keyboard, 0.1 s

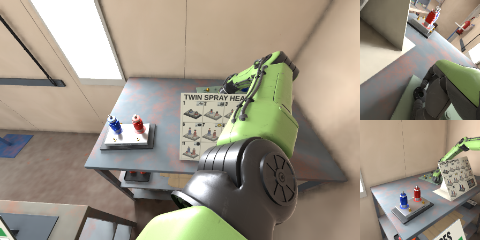R 172 599 552, 0 100 0, -100 0 -9, 17, tips 17 23 107, 18 66 108, 6 44 74, -10 40 66. Base. Head -52 50. Camera 1443, 0 77 64, 100 0 0

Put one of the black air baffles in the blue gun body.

> d1 r7 x4 ring 0 0 -1
